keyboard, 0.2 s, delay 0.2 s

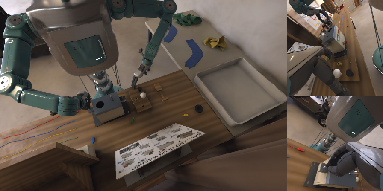R -313 664 336, 0 100 0, -6 0 100, 23, tips 15 28 124, 24 66 125, 7 66 125. L -25 723 548, 0 100 0, 60 0 80, 96, tips 15 22 117, 21 -115 119, 4 -116 120. Base. Camera 863, 0 86 51, 100 0 0

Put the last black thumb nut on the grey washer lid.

R> x15
